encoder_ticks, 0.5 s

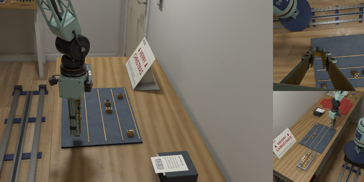R joints 12 20 138 0 22 -130, 500 -105 76, 0 0 -100, 88 47 0, 24. Torso joints 6. Base. Camera -247 -744 820, 77 40 -51, 50 -86 7
2189,2271,3618,2044,2301,568,24,6,0,0,2048

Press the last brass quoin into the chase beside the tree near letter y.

2069,2336,3462,2048,2392,888,15,6,0,0,2048
